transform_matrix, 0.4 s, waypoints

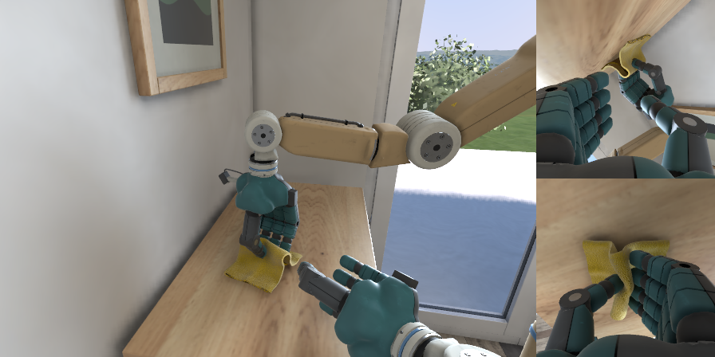R 639 -118 1014, 0 -1 -100, -34 -94 1, 6, tips 0 -16 179, 43 16 183, 14 16 183, -14 16 183, -43 16 183. L 498 22 1052, 57 -79 -21, 74 39 56, 49, tips 0 39 180, 43 -36 184, 14 -36 184, -14 -36 184, -43 -36 184. Camera 506 472 1423, 19 -91 -38, -98 -20 0
right matrix: 0.939 -0.344 -0.003 0.639 -0.344 -0.939 -0.010 -0.118 0.001 0.011 -1.000 1.014; gripper: 0.006; thumb: 0.000 -0.016 0.179; index: 0.043 0.016 0.183; middle: 0.014 0.016 0.183; ring: -0.014 0.016 0.183; little: -0.043 0.016 0.183
left matrix: 0.362 0.735 0.573 0.498 0.472 0.385 -0.793 0.022 -0.804 0.558 -0.208 1.052; gripper: 0.049; thumb: 0.000 0.039 0.180; index: 0.043 -0.036 0.184; middle: 0.014 -0.036 0.184; ring: -0.014 -0.036 0.184; little: -0.043 -0.036 0.184

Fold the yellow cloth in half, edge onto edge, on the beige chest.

right matrix: 0.939 -0.344 0.005 0.641 -0.344 -0.939 0.013 -0.114 0.000 -0.014 -1.000 1.051; gripper: 0.000; thumb: 0.000 -0.011 0.177; index: 0.043 0.013 0.182; middle: 0.014 0.013 0.182; ring: -0.014 0.013 0.182; little: -0.043 0.013 0.182
left matrix: 0.362 0.735 0.573 0.498 0.473 0.385 -0.793 0.022 -0.803 0.558 -0.208 1.053; gripper: 0.050; thumb: 0.000 0.040 0.180
